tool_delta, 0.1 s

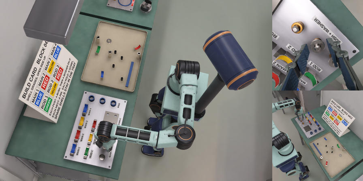R -10 1575 400, 0 100 0, 73 0 -68, 45. Base. Camera 1641, 9 90 42, 100 -10 0

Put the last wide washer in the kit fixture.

R500500493 B500500500
